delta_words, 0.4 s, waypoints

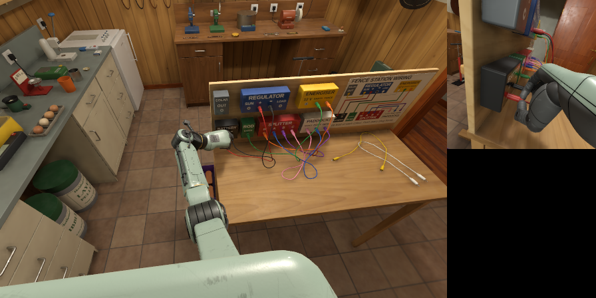R 3 705 675, 22 86 45, 95 -29 11, 0, tips 22 44 128, 25 64 131, 8 54 76, -13 52 67. Base. Head 83 48. Camera 804, 0 74 67, 100 0 0

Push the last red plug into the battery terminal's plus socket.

R up 1 near 2 tipaway 0t502509496i502490494m500500501r500500500 B500500500
